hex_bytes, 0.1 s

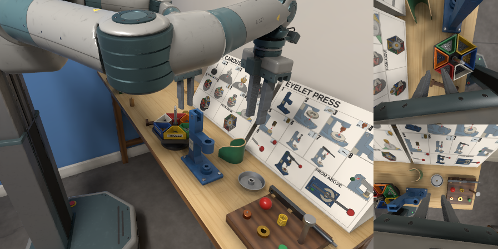R 187 316 574, 0 100 0, 40 0 -92, 35. L -1 439 888, 1 100 0, -77 1 -64, 34. Base. Camera 574, 0 52 86, 100 -1 0

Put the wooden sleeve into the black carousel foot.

800800800800800800BA87337D08097F27F273AB15800800800
